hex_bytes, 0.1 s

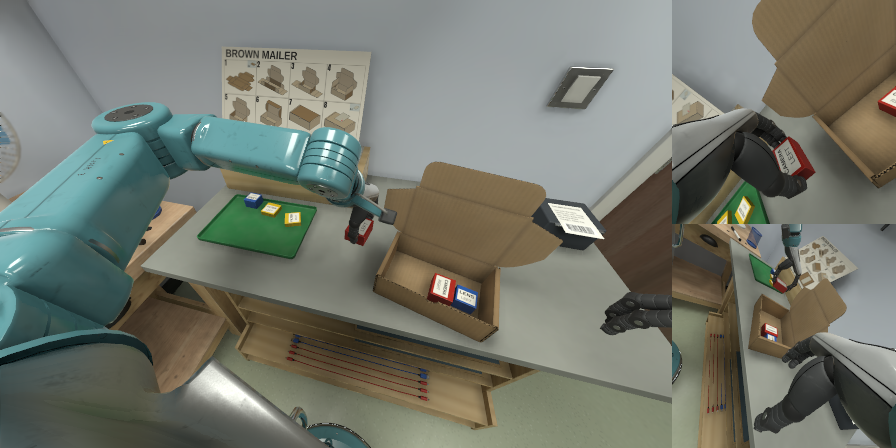R 395 302 77, 0 100 1, -51 0 86, 85, tips 15 -3 124, 21 97 125, 4 97 125. L 53 337 338, -1 100 0, -46 0 -89, 51, tips 15 -13 124, 22 -78 126, 4 -79 126. Base. Head 29 44. Camera 1336, 0 70 72, 100 0 0

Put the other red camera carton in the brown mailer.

8008008008008008001EB80080080080080080080080080095280081D7FD7FD81F9FE800800800800800800800800800800800800800800
